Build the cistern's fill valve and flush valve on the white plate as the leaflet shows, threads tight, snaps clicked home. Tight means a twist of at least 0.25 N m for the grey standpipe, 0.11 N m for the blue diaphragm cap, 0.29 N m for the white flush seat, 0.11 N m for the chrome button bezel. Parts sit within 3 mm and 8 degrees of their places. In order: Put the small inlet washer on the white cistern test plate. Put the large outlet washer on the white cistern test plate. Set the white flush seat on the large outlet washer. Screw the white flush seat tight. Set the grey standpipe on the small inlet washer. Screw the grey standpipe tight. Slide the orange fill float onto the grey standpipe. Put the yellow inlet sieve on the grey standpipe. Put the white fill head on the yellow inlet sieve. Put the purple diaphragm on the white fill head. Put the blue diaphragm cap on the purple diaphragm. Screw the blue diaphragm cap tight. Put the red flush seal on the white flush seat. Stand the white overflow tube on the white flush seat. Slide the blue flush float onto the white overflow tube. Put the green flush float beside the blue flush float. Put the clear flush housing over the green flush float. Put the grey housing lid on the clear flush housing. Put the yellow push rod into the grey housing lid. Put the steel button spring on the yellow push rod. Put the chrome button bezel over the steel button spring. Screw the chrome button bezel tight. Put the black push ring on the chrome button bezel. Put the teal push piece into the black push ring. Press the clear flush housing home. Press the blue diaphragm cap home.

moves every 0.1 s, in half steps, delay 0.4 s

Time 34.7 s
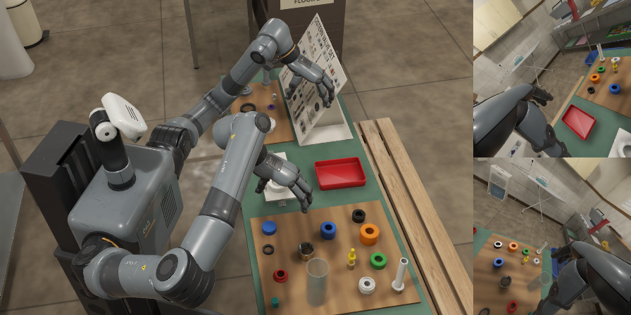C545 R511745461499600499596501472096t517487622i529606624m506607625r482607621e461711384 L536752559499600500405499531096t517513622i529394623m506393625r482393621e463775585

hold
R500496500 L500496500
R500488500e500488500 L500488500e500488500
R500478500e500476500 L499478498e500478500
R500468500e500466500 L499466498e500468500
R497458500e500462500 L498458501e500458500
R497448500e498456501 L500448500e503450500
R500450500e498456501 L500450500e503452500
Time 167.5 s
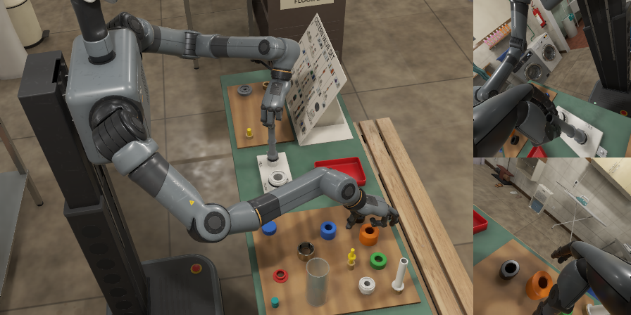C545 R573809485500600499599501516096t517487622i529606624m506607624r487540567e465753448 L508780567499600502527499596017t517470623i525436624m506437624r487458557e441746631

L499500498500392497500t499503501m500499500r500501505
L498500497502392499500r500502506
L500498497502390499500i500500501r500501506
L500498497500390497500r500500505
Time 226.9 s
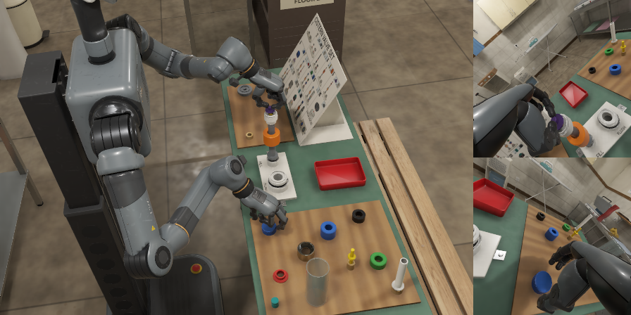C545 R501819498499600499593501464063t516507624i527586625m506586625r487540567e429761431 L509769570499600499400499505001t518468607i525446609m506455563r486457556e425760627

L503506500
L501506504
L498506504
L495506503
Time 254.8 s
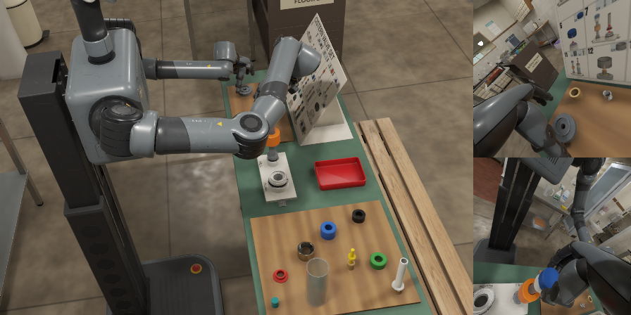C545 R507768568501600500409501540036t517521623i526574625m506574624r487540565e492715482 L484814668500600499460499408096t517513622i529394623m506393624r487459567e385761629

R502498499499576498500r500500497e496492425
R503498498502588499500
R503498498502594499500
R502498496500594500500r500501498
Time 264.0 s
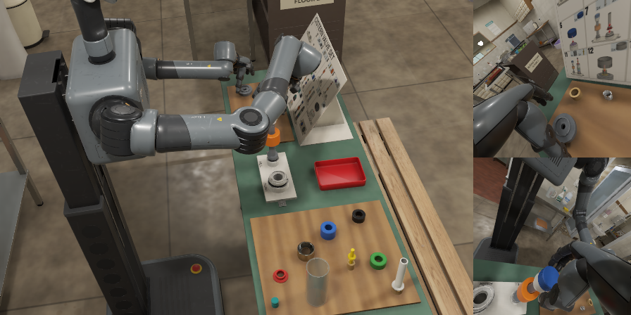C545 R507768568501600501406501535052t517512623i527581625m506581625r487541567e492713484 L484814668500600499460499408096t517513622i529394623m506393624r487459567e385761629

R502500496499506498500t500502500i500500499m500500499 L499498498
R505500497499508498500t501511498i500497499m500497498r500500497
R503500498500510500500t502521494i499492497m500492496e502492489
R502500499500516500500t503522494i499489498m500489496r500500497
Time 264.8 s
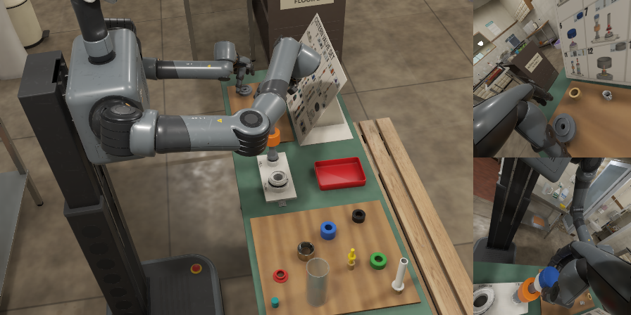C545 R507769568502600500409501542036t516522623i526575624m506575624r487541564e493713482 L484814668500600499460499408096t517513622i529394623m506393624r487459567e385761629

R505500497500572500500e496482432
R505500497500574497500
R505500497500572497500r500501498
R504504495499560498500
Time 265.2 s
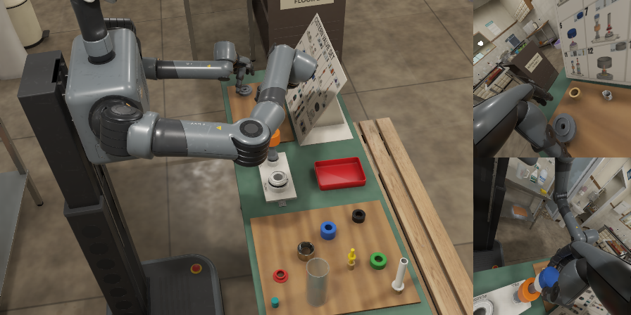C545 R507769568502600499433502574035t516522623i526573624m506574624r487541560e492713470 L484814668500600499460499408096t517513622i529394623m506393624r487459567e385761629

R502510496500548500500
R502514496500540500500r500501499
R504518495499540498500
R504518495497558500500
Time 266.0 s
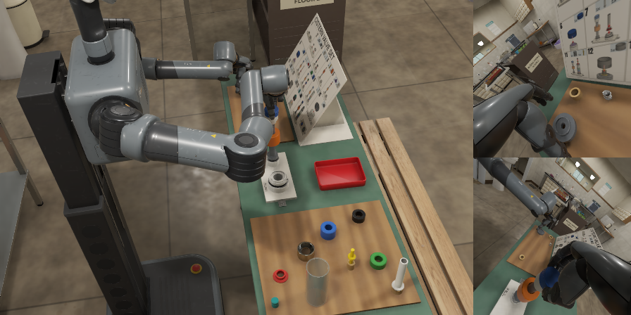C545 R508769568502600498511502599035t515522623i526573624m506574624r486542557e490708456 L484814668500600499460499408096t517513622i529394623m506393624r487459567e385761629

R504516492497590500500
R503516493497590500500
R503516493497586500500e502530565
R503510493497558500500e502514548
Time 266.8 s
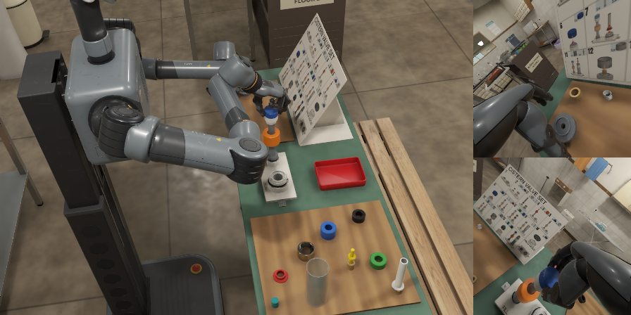C545 R508769568500600498596501528035t516522623i526573624m506573624r486542557e490722470 L484814669500600499460499408096t517513622i529394623m506393624r487459567e385761629

hold
Rt504520495i499489498m500490497
R503504493498502501500t501508499i500496500m500496499
Rt500499500i500501500m500501500
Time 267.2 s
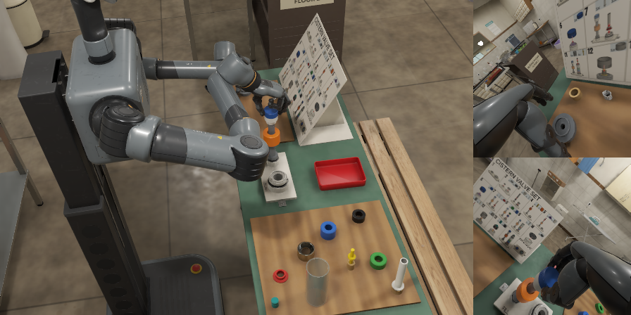C545 R508769567499600498597501526035t517521623i526573624m506573624r486542557e491722470 L484814668500600499460499408096t517513622i529394623m506393624r487459567e385761629

Rt500499500i500501500m500501500
Rt500498500i500502500m500502500
Rt500498500i500502500m500502500
Rt500495500i500504500m500505500r500500501
R498500501t500488500i501511500m500510500r500499505 L498500501
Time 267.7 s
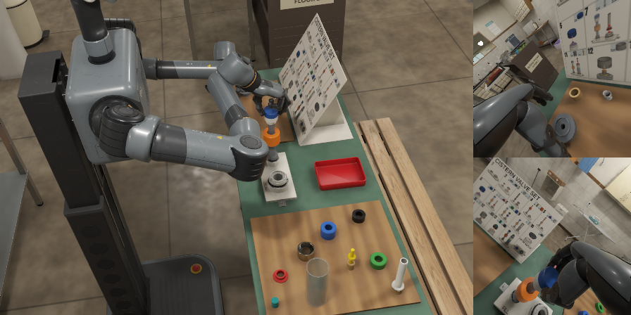C545 R508769567499600497597502525038t517519623i526575624m506574624r486542557e490722470 L484814668500600499460499408096t517513622i529394623m506393624r487459567e385761629

Rm500510500
Rt500493500i501506500r500499505
Ri500501500r500499505
hold
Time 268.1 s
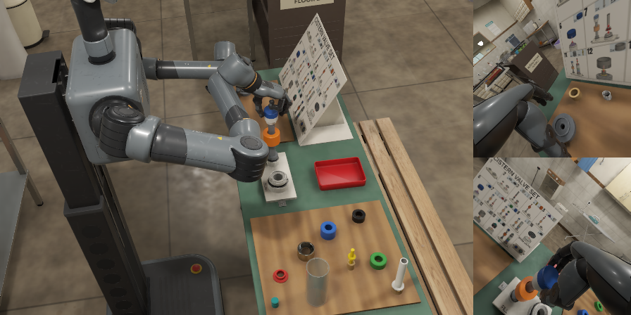C545 R508769566499600497597502525045t517516623i526578624m506577625r487542557e490722470 L484814668500600499460499408096t517513622i529394623m506393624r487459567e385761629

R500498500r500499503
R501480502
R502462499500502500500r500500501
R501474467500508500500
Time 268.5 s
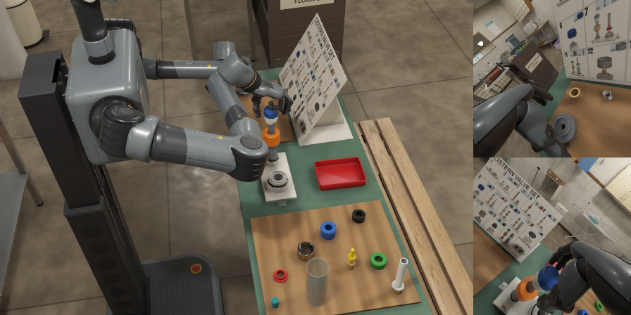C545 R508769567499600497597502525062t517507623i527586625m506586624r487541565e490722470 L484814669500600499460499408096t517513622i529394623m506393624r487459567e385761629

R501500431500516500500
R501526404500524500500e484510425 L502498496
R499542394500526500500e477512418 L502498496
R497550392500526500500e470514419
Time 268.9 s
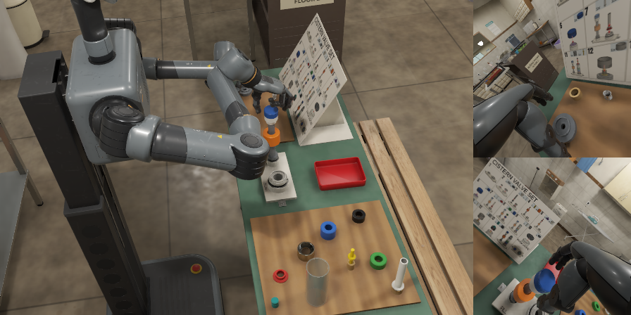C545 R508764565499600497597502523062t517507623i527586625m506586624r487540566e491720468 L484814669500600499460499408096t517513622i529394623m506393624r487459567e385761629

R499550394497526500500
R498548396497524500500
R499550398500524500500
R501552397500526500500e453500430
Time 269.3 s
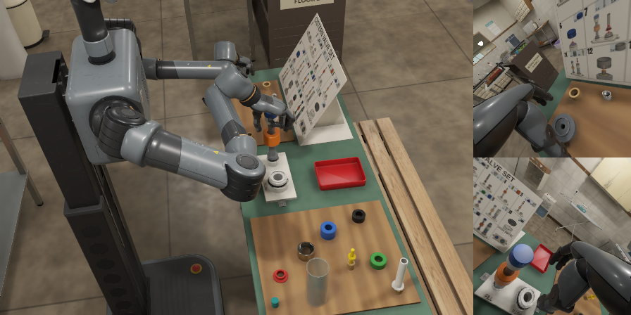C545 R508771546499600498600502507062t517507623i527586625m506586624r487540567e488722456 L484814668500600499460499408096t517513622i529394623m506393624r487459567e385761629

R501552397498526501500e453492433
R502552398498526501500e452490438
R500554400500526500500e448492444
R499554401499526498500e450490450
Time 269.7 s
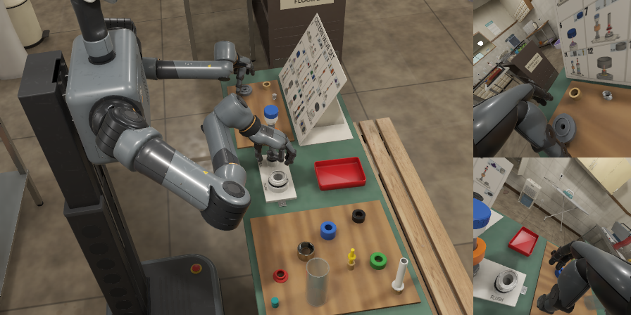C545 R508783520499600498599501486062t517507623i527586625m506586624r487540567e476725434 L484814668500600499460499408096t517513622i529394623m506393624r487459567e385761629

R498554403499524498500
R497552402500524500500
R498550399500526500500
R499550398499526498500
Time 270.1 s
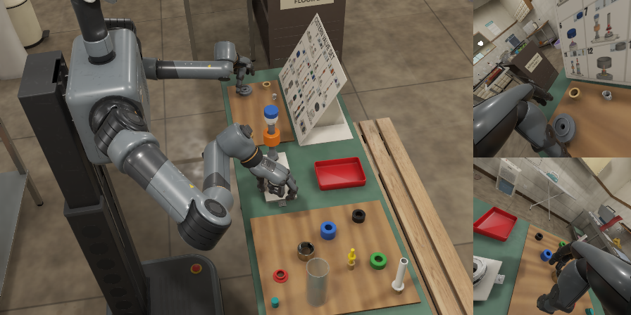C545 R508794498498600498594501467062t517507623i527586625m506586624r487540567e465722422 L484814668500600499460499408096t517513622i529394623m506393624r487459567e385761629

R499550398500526500500e466478475
R501548404500524500500e471480479
R502544413500522500500e479488488
R501534431500518500500
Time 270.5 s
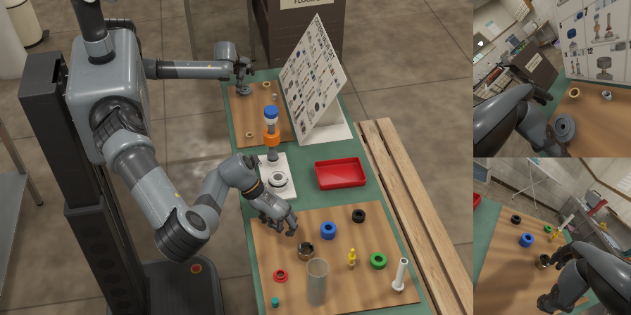C545 R507805477498600498587501450062t517507623i527586625m506586624r487540567e454720414 L484814668500600499460499408096t517513622i529394623m506393624r487459567e385761629

R500522451499514498500
R499512474
hold
hold
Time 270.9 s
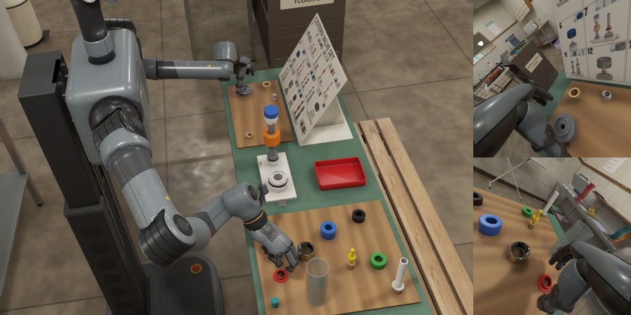C545 R507815458498600499577501436062t517507623i527586625m506586624r487540567e449716410 L484814668500600499460499408096t517513622i529394623m506393624r487459567e385761629

hold
Ri500501500
Rt500496501i501505501m500489496
Rt500489501i501512501m500470483
Rt500483499i502516499m500462466
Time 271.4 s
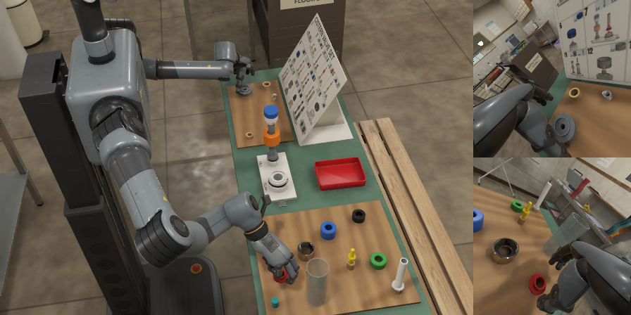C545 R507816455498600498575500434062t517507623i527586625m506586624r487540567e448716410 L484814668500600499460499408096t517513622i529394623m506393624r487459567e385761629

Rt500485498i501513498m500471457
Rm500486468
hold
Rm500499495
Rt500499500
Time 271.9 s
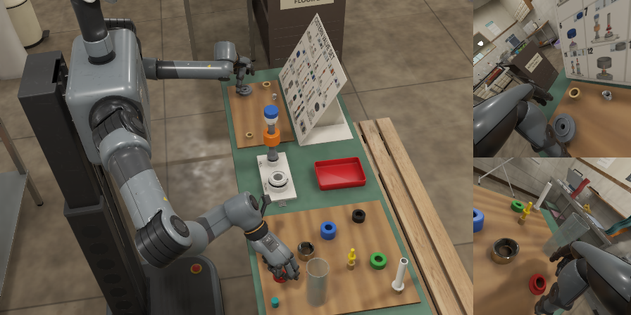C545 R507816455498600498575500434065t517494624i528600625m506551600r487540567e448716410 L484814668500600499460499408096t517513622i529394623m506393624r487459567e385761629

R500504500t500504501i499490501
R502510499t500510501i499485501
R502518499t500514501i499485498
R502522499t500512501i499487491
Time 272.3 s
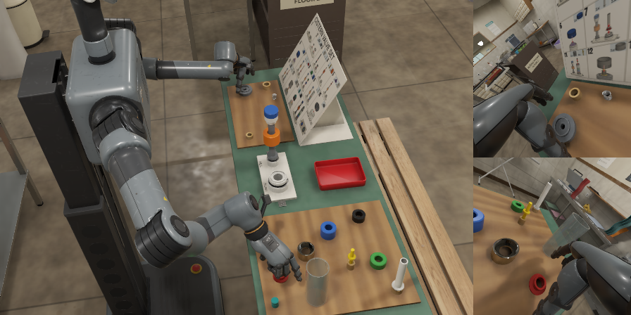C545 R507816455498600498575500434070t517488622i529605624m506544575r487540567e448716410 L484814668500600499460499408096t517513622i529394623m506393624r487459567e385761629

R500524500i499487485
R499522498i499489487
R500522500t500501496i500497493
R500520500t500505492i500498498
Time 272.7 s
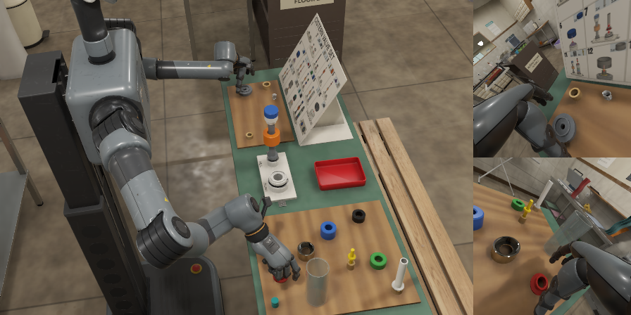C545 R508819455498600498575500434049t517500624i527586622m506544575r487540567e449718411 L484814668500600499460499408096t517513622i529394623m506393624r487459567e385761629

R500518500t500511484
R500516500t500511486
R500512500t500506495i500498500
R500508500t500499504i500496499m500500498r500500499
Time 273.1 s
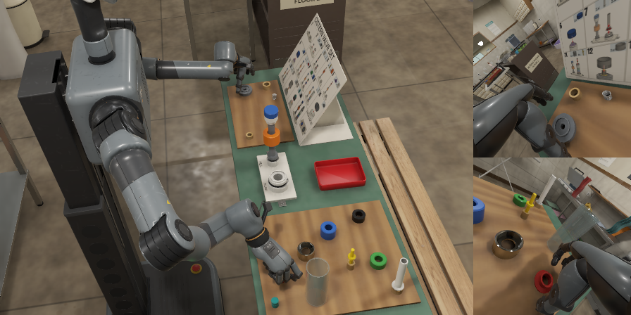C545 R508824455498600498575500434039t517504623i527577609m506544575r487540567e449721412 L484814668500600499460499408096t517513622i529394623m506393624r487459567e385761629

R500506500t500502498i500499500m500500499r500500501
Rt500500498i500499500r500499500
Rt500503497i500498500m500500499r500500498
Rt500505498i499495498m500500497r500500497
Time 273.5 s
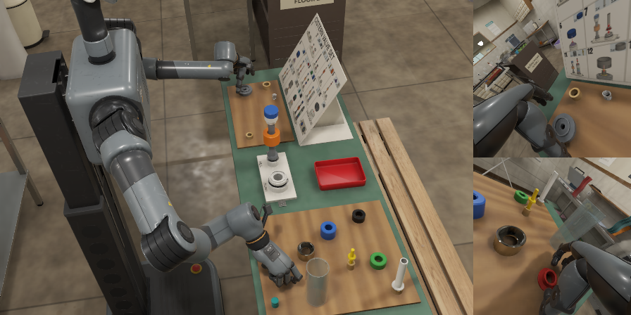C545 R508827455498600498575500434027t517515612i526574609m506544575r487540566e450724412 L484814668500600499460499408096t517513622i529394623m506393624r487459567e385761629

Rt500499498i500502500m500500501r500500501
R498500501t500502499i500499501r500500502
Rt500499499i500496501
Ri500495500
Rt500499500i500495500
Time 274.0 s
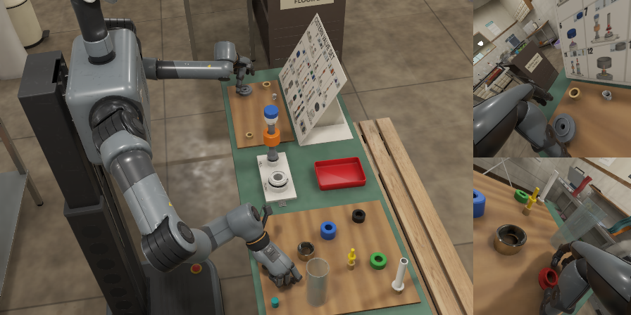C545 R508827455498600498575500434022t517519609i526570608m506544572r487540564e450724413 L484814668500600499460499408096t517513622i529394623m506393624r487459567e385761629

Rt500499500i500495500
hold
Ri500495500
Ri500495500
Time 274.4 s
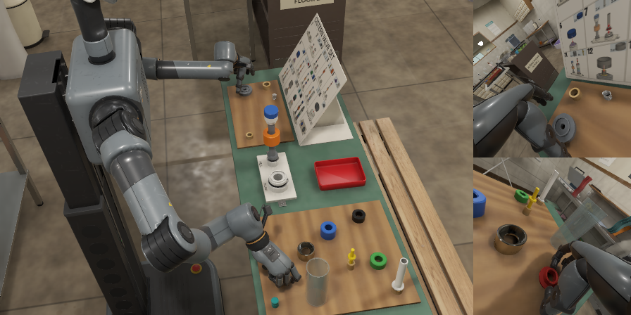C545 R507827455498600498575500434021t517518607i526568609m506544575r487540567e450724413 L484814668500600499460499408096t517513622i529394623m506393624r487459567e385761629

Ri500495500
Ri500495500
Rt500501500i500499499
Rt500504499i500498498m500500498r500500498
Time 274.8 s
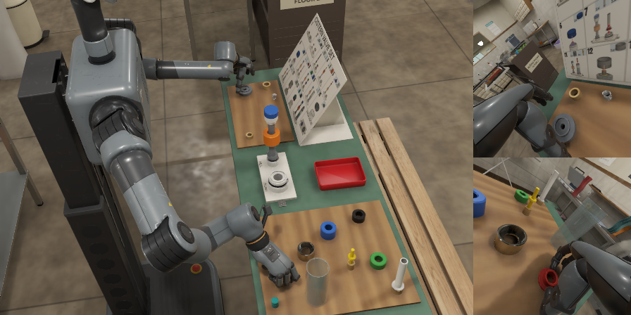C545 R507827455498600498575500434019t517517607i525563609m506544575r487540567e450724413 L484814668500600499460499408096t517513622i529394623m506393624r487459567e385761629

Rt500505499m500500497r500500497
Ri500497498
Ri500496499m500500497r500500497
R499496498m500500497r500500497
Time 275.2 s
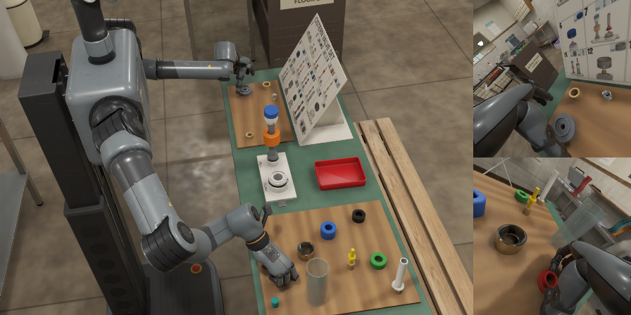C545 R507827455498600498575500434018t517517608i525559609m506544575r487540567e450724413 L484814668500600499460499408096t517513622i529394623m506393624r487459567e385761629

R499488498m500500497
R498480501m500500497r500500497
R499474506
R501472519503496500500m500500497r500501498
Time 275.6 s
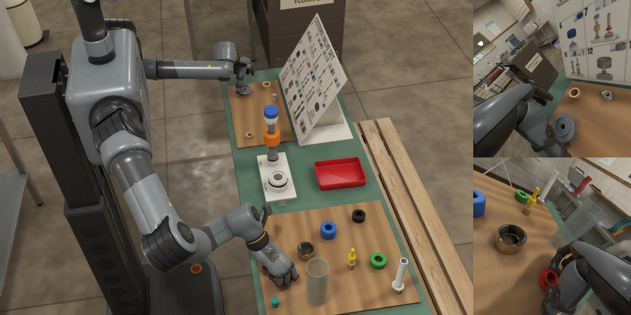C545 R507827455498600498575500434015t517521607i525560609m506544571r487540563e449724412 L484814668500600499460499408096t517513622i529394623m506393624r487459567e385761629

R502470545503490500500e513492505
R502470572500486500500e526508516
R502474597500484500500t501502500m500501499r500501499e533528526
R501478609500482500500e539538534
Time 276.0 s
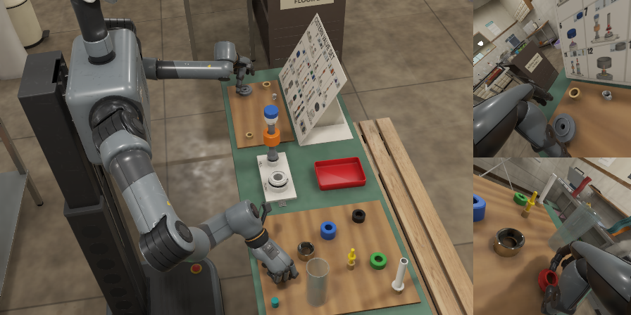C545 R507824455498600498575500434015t517521607i525560609m506544568r487540560e449722412 L484814668500600499460499408096t517513622i529394623m506393624r487459567e385761629

R502480611500480500500e542540542
R502482611500480500500e543540548
R505480611500480500500e545538554
R506478613500480500500e547534560
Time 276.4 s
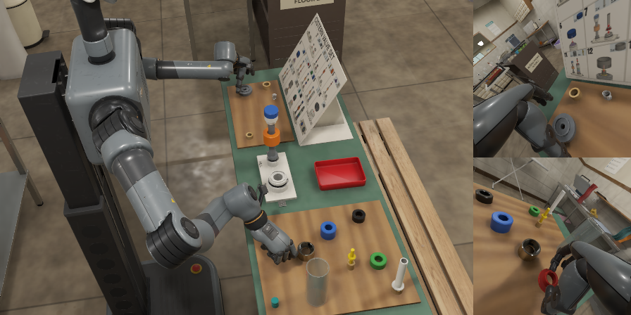C545 R508817472498600499582501443015t517521608i525560609m506544566r487542559e456726416 L484814668500600499460499408096t517513622i529394623m506393624r487459567e385761629

R506480613500482500500e546532565
R505484611502482499500e542530571
R506484613502480499500e540526574
R503484613500480500500e538522578
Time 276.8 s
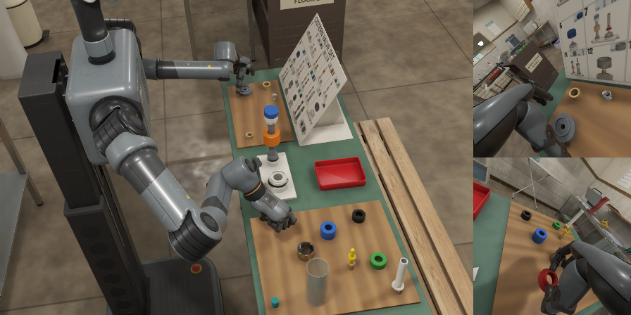C545 R509813496499600499590501456015t517521608i525560610m506545565r487542558e466734428 L484814668500600499460499408096t517513622i529394623m506393624r487459567e385761629

R501488609500482500500e533518582 Le499496506
R501498595502484499500e525514573
R502512569503486500500
R502516540
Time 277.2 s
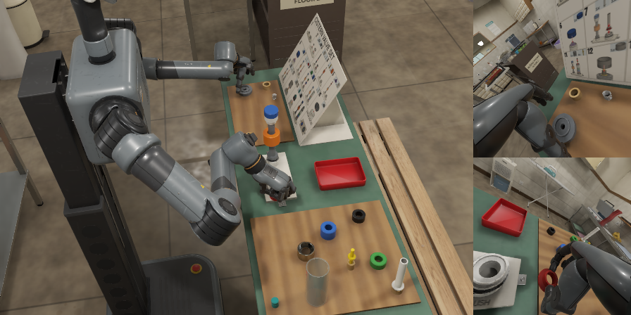C545 R510810518499600499594501467015t517521608i525560610m506545565r487542558e473738440 L484814668500600499460499408096t517513622i529394623m506393624r487459567e385761629

R500510514502496499500
hold
hold
hold
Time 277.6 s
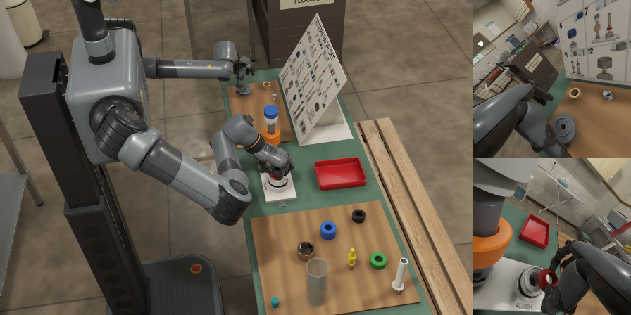C545 R511810539499600499598501480015t517521608i525560610m506545565r487542558e478742457 L484814669500600499460499408096t517513622i529394623m506393624r487459567e385761629

hold
R502504503499500498500
R503508508499500496500
R502510506499500496500
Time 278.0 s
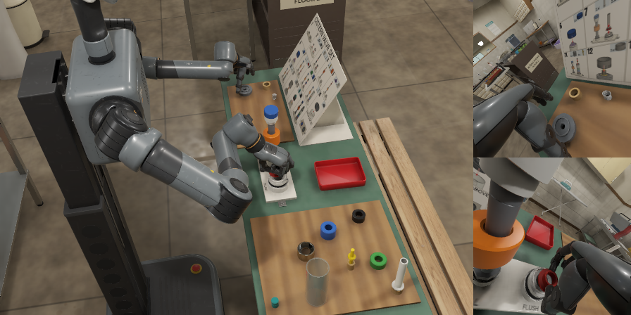C545 R511811540499600499598501481015t517521608i525560610m506545565r487542558e478743457 L484814668500600499460499408096t517513622i529394623m506393624r487459567e385761629

R501512502
R500514500
R498512501
R500506500
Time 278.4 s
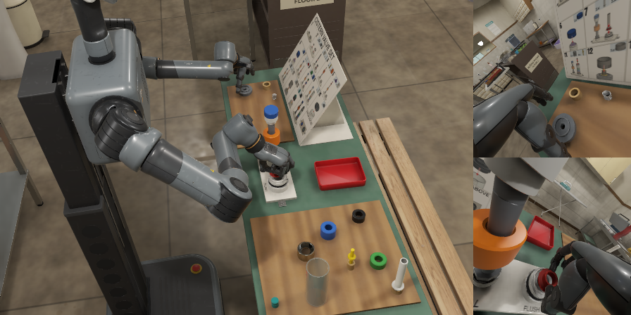C545 R511811541501600499598499481015t517521608i525560610m506545565r487542558e478743458 L484814668500600499460499408096t517513622i529394623m506393624r487459567e385761629

hold
hold
hold
hold
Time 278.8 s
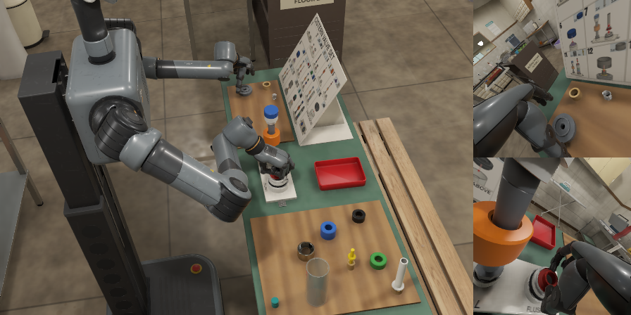C545 R511814541502600499598498481015t517521608i525560610m506545565r487542558e478744459 L484814668500600499460499408096t517513622i529394623m506393624r487459567e385761629

Rt501501499i500496498
Ri500499500
Rt500499500i500501500
Rt500498500i500501500
Rt500497500i500502499
Rt500497500
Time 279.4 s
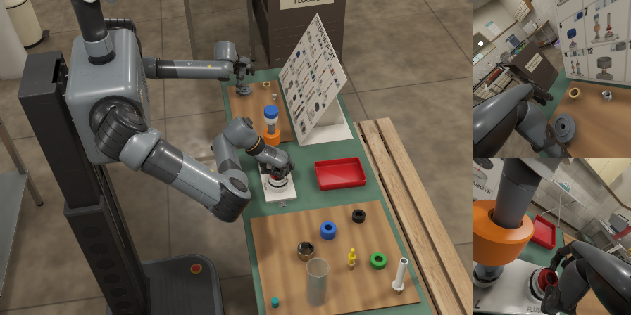C545 R511814541502600499598498481015t517521608i525560610m506545565r487542558e478744459 L484814668500600499460499408096t517513622i529394623m506393624r487459567e385761629

Rt500495500i501507499m500500501r500500501
Rt500494503i501513500m500499505r500499504
Rt500497501i501511500m500500506r500498506
Rt500501499m500500506r500499505
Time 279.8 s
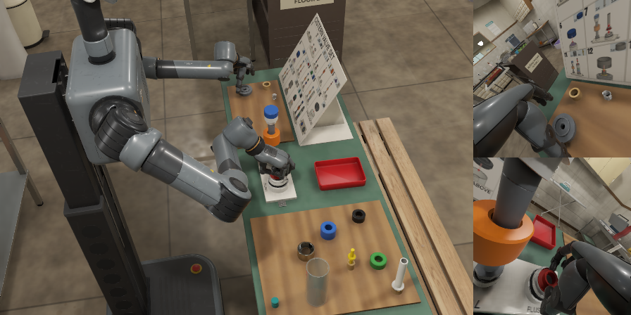C545 R511814541502600499598498481019t517518608i525563609m506545565r487542558e478744459 L484814668500600499460499408096t517513622i529394623m506393624r487459567e385761629

R500498500t500503498m500500505r500500504
R500480500t500504499r500500503
R502460496500502500500
R516452477500504500500t500502500e509474479
